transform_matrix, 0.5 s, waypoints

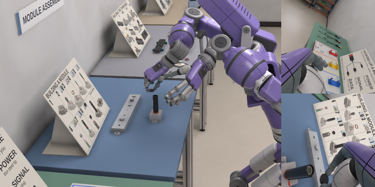R 514 -21 135, 25 -35 -90, 81 59 0, 10, tips 15 29 124, 16 63 125, 7 43 67, -10 41 59. L 378 482 372, 90 2 -43, 15 -95 26, 96, tips 15 12 123, 21 -106 124, 4 -106 125, -13 -107 122. Base. Camera 203 1880 988, 17 -89 -41, -99 -17 -5
right matrix: -0.535 0.807 0.250 0.514 0.727 0.591 -0.349 -0.021 -0.430 -0.005 -0.903 0.135; gripper: 0.010; thumb: 0.015 0.029 0.124; index: 0.016 0.063 0.125; middle: 0.007 0.043 0.067; ring: -0.010 0.041 0.059
left matrix: 0.406 0.145 0.902 0.378 0.301 -0.954 0.018 0.482 0.863 0.264 -0.431 0.372; gripper: 0.096; thumb: 0.015 0.012 0.123; index: 0.021 -0.106 0.124; middle: 0.004 -0.106 0.125; ring: -0.013 -0.107 0.122
base: 0.000 0.000 0.000

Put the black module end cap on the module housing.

right matrix: -0.539 0.807 0.242 0.492 0.726 0.591 -0.351 0.008 -0.427 -0.014 -0.904 0.132; gripper: 0.000; thumb: 0.016 0.035 0.122; index: 0.016 0.058 0.124
left matrix: 0.406 0.144 0.902 0.378 0.300 -0.954 0.017 0.482 0.863 0.264 -0.430 0.372
